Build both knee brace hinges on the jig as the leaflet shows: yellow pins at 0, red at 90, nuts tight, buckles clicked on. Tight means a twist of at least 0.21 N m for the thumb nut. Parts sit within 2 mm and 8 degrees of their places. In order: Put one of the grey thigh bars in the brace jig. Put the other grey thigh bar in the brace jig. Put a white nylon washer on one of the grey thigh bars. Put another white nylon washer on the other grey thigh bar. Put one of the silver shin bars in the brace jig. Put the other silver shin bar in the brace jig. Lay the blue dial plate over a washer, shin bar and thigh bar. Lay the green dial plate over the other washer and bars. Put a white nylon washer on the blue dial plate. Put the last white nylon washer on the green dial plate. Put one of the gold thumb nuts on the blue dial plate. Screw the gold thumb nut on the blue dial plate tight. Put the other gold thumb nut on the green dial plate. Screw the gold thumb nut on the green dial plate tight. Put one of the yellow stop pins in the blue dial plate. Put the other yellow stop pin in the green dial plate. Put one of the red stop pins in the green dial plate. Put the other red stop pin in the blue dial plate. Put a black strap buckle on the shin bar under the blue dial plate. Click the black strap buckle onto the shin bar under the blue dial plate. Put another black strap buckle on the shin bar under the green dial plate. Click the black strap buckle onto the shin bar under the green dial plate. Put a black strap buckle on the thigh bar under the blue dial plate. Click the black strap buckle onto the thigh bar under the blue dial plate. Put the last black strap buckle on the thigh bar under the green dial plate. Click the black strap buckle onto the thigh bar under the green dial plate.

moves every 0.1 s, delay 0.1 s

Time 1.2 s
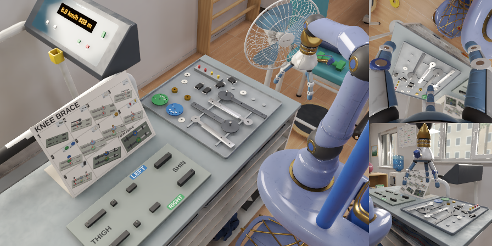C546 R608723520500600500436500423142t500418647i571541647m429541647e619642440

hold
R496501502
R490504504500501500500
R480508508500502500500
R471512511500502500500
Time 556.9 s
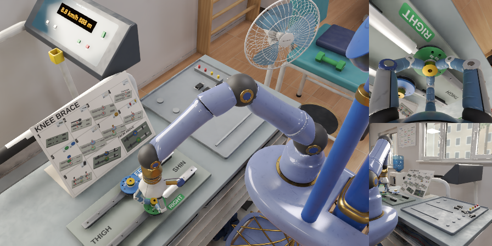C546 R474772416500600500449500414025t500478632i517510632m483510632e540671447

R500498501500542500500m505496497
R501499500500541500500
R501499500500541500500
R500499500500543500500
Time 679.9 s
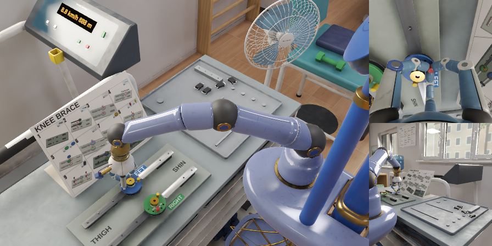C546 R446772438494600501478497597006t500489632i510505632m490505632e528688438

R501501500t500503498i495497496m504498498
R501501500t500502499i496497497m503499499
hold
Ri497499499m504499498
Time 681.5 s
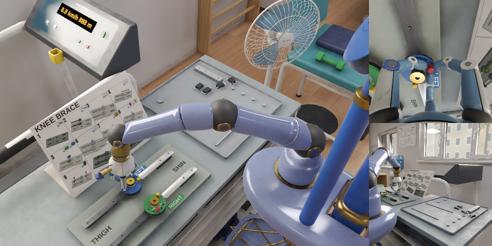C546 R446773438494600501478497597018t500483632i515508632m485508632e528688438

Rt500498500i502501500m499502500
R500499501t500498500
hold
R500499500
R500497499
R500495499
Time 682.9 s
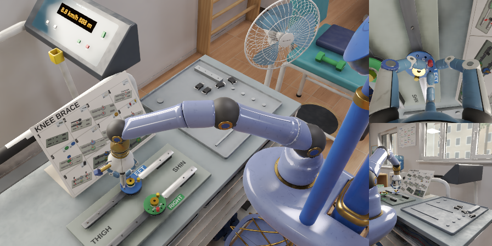C546 R446767438494600501478497597022t500481632i517509632m484510632e528686438

R500499500
hold
hold
R503496501t500499500m499500500
R506492502t500497500i502502500m497501500
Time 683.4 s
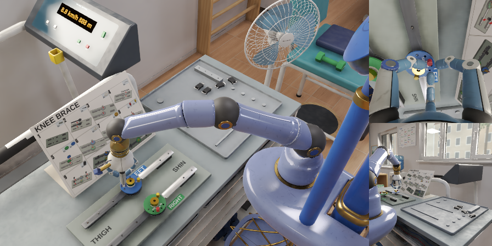C546 R446767438494600501478497597022t500481632i517509632m484510632e528686438

R511488505i503502500
R515486510500499499500m498501500
R519487517500497499500t500498500i502501500m498501500
R521490524500496499500t500498500i502501500m498502500
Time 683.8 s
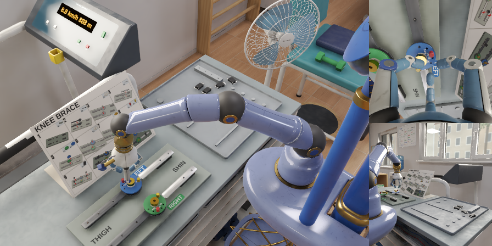C546 R451762440494600501477497597028t500478632i519511632m481511632e532680439

R523494530500495499500t500497500i502501500m498502500
R524497533500494499500i502501500m498501500
R525497536500494498500t500498500i502501500m498501500
R526497537500494498500t500498500i502501500m498501500
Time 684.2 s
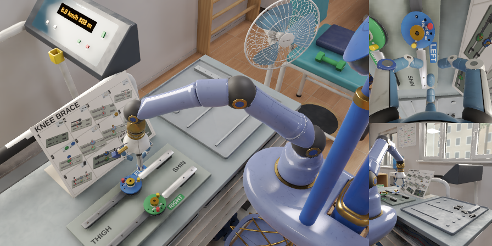C546 R460760453494600501470498595033t500475632i521512633m479512632e539670445

R526498537500493498500t500498500i502501500m498501500
R525498537500493498500t500498500i502501500m498501500
R525499537500494498500t500498500i502501500m498501500
R525500536500494498500t500498500i502501500m498501500
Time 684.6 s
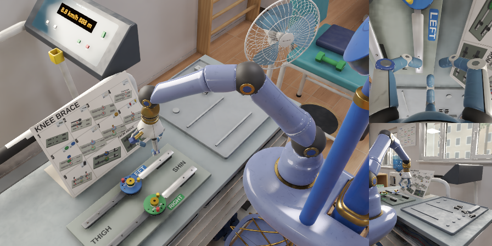C546 R471759469496600500460499592038t500473632i523513633m477513632e546664453

R525499536501493499500t500498500m498501500
R525498536501493499500t500498501i502501500m498501500
R525498536500494498500t500498501i502501500
R525499537500494498500t500498500i502501500m498501500
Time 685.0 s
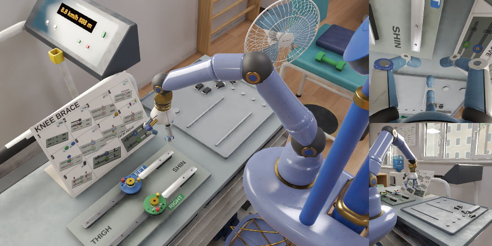C546 R482758485497600500451499587042t500471632i525514633m475515633e551660460

R524499537500494499500t500498500
R524500536500494499500
R522502537500495499500
R520503538500495499500
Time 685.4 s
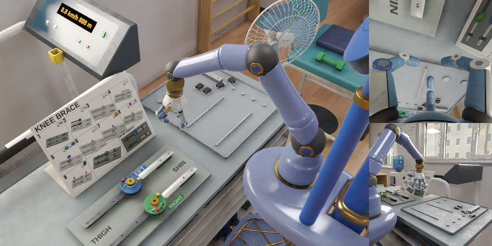C546 R493758501499600500443500582046t500469633i527515633m473516633e556658466

R520503538501496499500
R519504539501496500500
R519506540500496500500
R519508541500496500500
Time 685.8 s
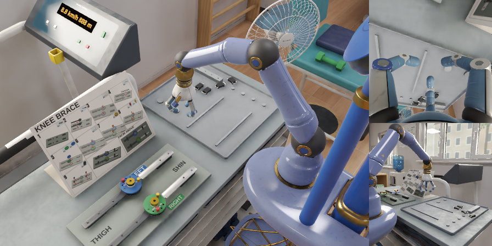C546 R501760518500600500437500578047t500468633i527515633m473516633e558659474

R518507540500495500500
R519506539501495500500
R519506540501496500500
R519506540500496500500
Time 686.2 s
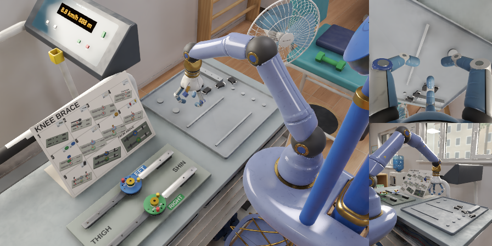C546 R510763536500600500432500573047t500468633i527515633m473516633e559663484

R520505540500496500500
R520503540501496500500
R520503539501496500500
R518505537501496500500
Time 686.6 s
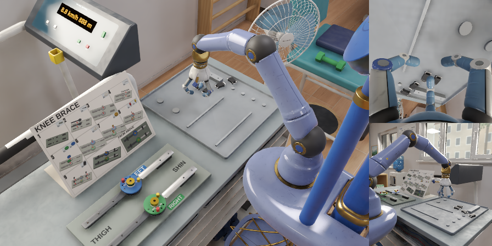C546 R518765554500600499428501569047t500468633i527515633m473516633e561669494

R516508533501496500500
R513511528
R509514522500499500500
R506516516500499500500
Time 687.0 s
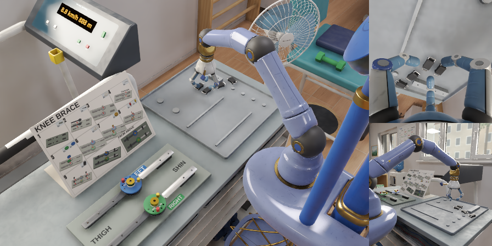C546 R525768569500600500424500565047t500468633i527515633m473516633e563676503

R504517512
R502515508
R501512506
R501508504
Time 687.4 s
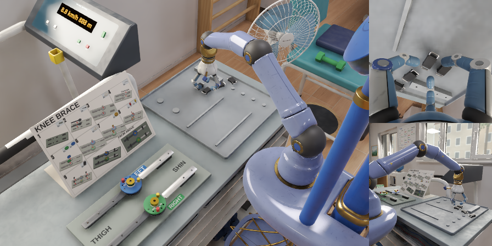C546 R527775574500600499423501564047t500468633i527515633m473516633e563683508

R501504503
hold
hold
hold
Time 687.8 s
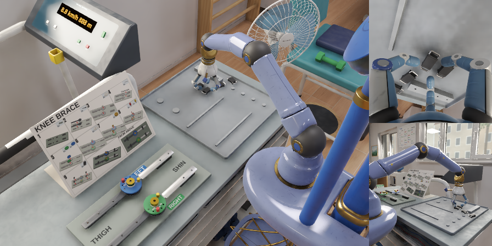C546 R527778576500600500423500564047t500468633i527515633m473516633e562684509

R499500500
R499501501
R499503501
R499504501500501500500
R499505501
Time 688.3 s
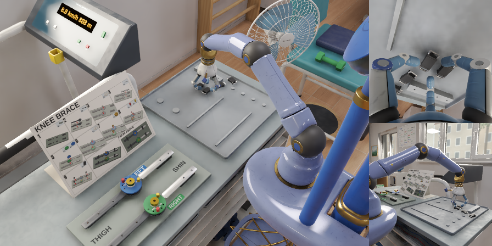C546 R527779576500600500424500564047t500468633i527515633m473516633e562685509

R500506501
R500506501
R500505501
R500505500
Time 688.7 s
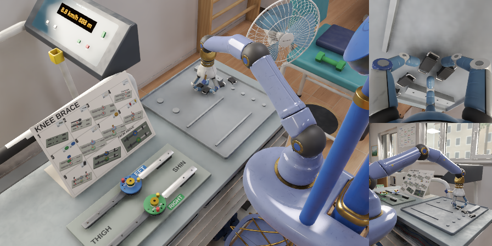C546 R526781577500600500424500565047t500468633i527515633m473516633e562687510

R500505500
R500505500
R500504500
hold
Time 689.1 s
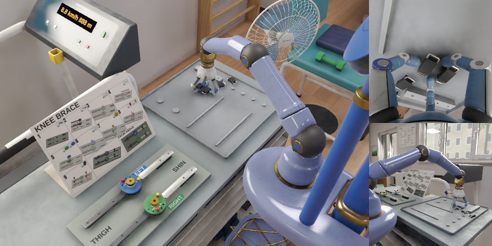C546 R526783577500600500424501565047t500468633i527515633m473516633e561688511

R500501500
R500500500
hold
hold
Rt500503500i497499500m503498500
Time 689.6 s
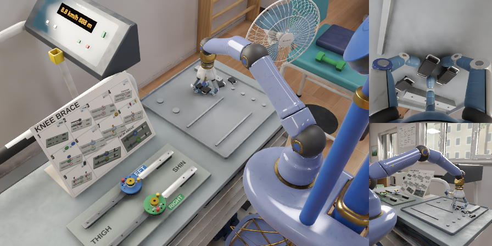C546 R526784577500600500424500565047t500468633i527515633m473516633e561688511

R500501500t500501500i497499499m502499499
Rt500499500i499500500m501500500
Rt500502500i499499500m501500500
hold
Rm501499500
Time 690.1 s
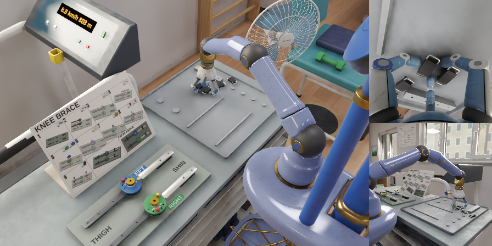C546 R526784577500600500424500565043t500469633i525515632m475515632e561688511

Rt500504500i497498500m503498500
Rt500505500i496498500m504497500
Ri496498500m504498500
Rt500501500i496497500m504498500
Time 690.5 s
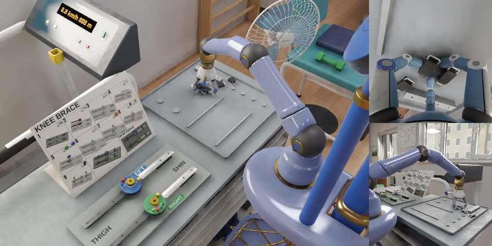C546 R526784577500600500424500565036t500474633i523513633m477513632e561688511

Rt500500499i498499499m502499499
Rt500503497i495497497m504497497
Rt500506496i493495495m506495495
Rt500506497m506495496
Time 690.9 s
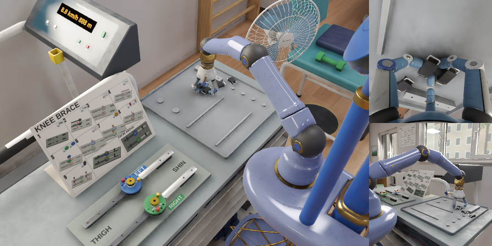C546 R526784577500600500424500565032t500475632i520512632m480512632e561688511

Rt500506498i493494496m506496498
Rt500505499i496495498m502498500
hold
Rt500505498
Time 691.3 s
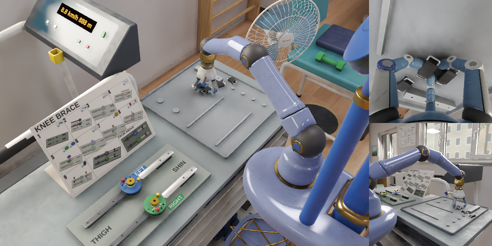C546 R526784577500600500424500565029t500476632i519512632m483511631e561688511

Ri496494497m501497499
hold
hold
hold
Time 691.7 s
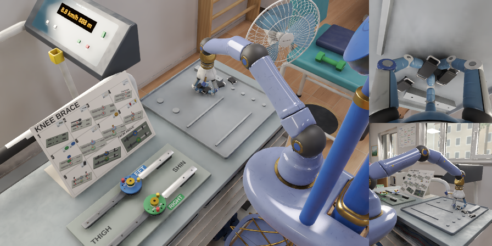C546 R526784577500600500424500565029t500476632i518511632m482511631e561688511

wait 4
Rt500504498i498496498m501498499
Rt500501500i500499500m500499500
Rt500499500i501500500m499500500
Rt500499500i501501500m499501500
Rt500498500i502501500m498501500
hold
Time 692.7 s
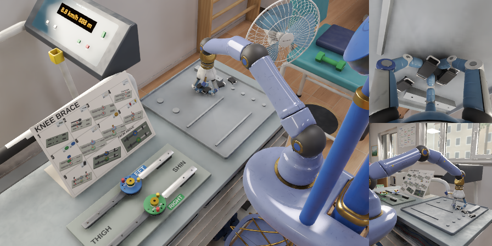C546 R526784577500600500424500565031t500474633i519512632m481512632e561688511

hold
Ri501500500m499501500
Rt500498499i504502500m496502500
Rt500498500m496502501
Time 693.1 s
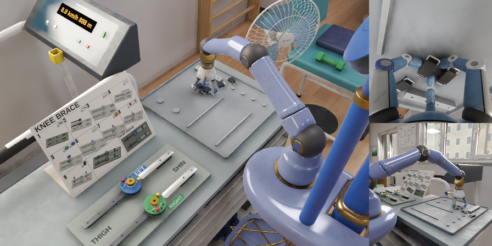C546 R526784577500600500424500565034t500473633i521513632m480512632e561688511

Rt500499500i503501500
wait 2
Rm499500500
hold
R501499500
R500498500
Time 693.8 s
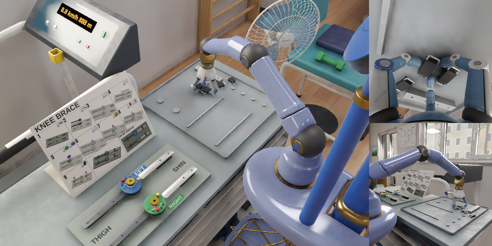C546 R526784577500600500424500565041t500471633i525514632m475514633e561688511

R500498500
hold
hold
Rt500503500i498499500m502499500
Rt500503499i497498499m503498499
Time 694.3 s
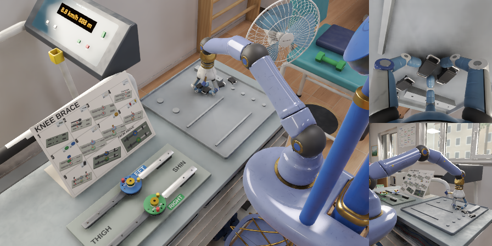C546 R526784577500600500424500565041t500471633i525514632m475514633e561688511

Rt500501500i500500501m501500500
Ri499500500m501499500
Rt500502499i497498499m504498499
Rt500505498i493496497m506496497
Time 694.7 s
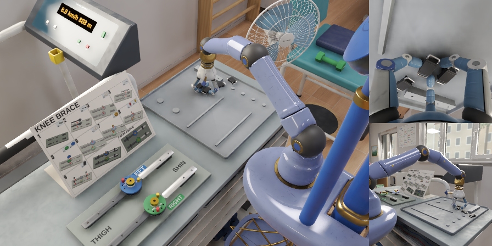C546 R526784577500600500424500565037t500473633i523513632m477513632e561688511

Rt500505498m506497497
Rt500505499m504497498
hold
Rt500505498i498497499
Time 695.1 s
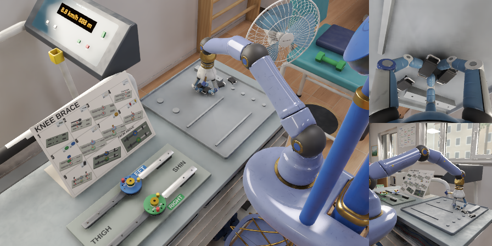C546 R526784577500600500424500565029t500475632i518512631m481512631e561688511

Rt500506498i498496499m503496499
hold
hold
hold
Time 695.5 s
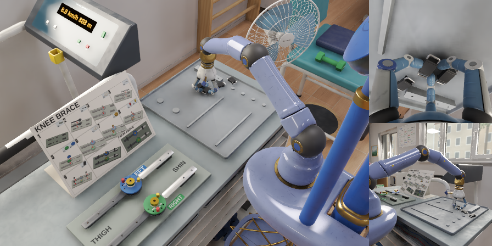C546 R526784577500600500424500565029t500476633i518512631m482512631e561688511

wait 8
Rt500505497i499495498m502495498
hold
hold
R500499500
R500498500
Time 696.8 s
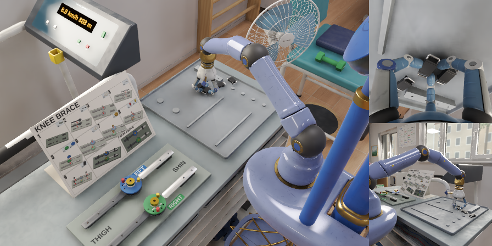C546 R526784577500600500424500565029t500476632i518511631m482511631e561688511

R500497500
R500495500
R500494500
R500494500
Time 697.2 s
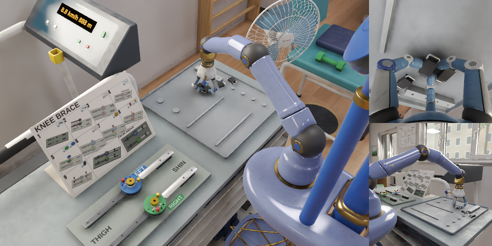C546 R526782577500600500424500565029t500476632i518511631m482511631e561687511

R500494499t500506497i499496499m501495499
R500494499
R500494499
R500494500
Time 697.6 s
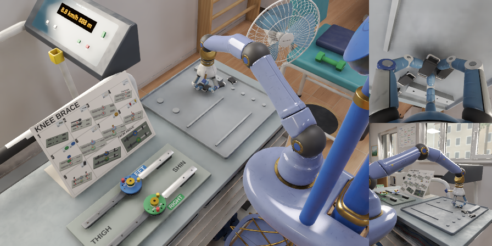C546 R526779576500600500424500565029t500476632i518511631m482511632e562686510

R500494499
R500495499
R500495499
R500495499
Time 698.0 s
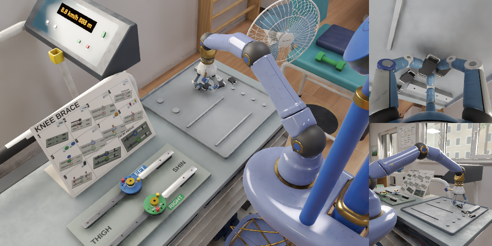C546 R526777576500600500424500565029t500476632i518511631m482511632e562685509

R500494499
R500494499
R500494499
R500494498
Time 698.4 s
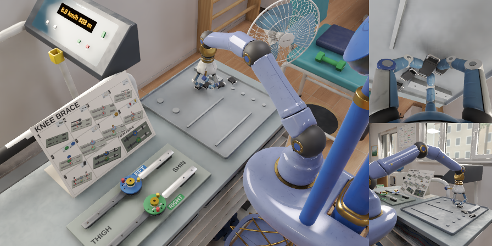C546 R526775576500600500424500565029t500476632i518511631m482511632e562684509

hold
hold
hold
R499496496500502500500
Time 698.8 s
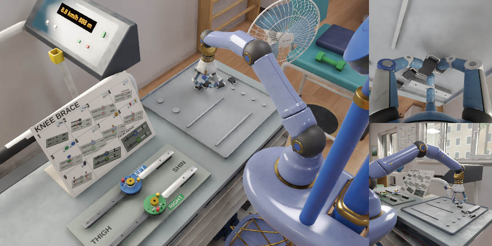C546 R526774575500600500424500565029t500476632i518511631m482511632e562683508

R498492491500505500500
R496487484500507500500
R494484478500509500500i500496499
R492484475500511500500
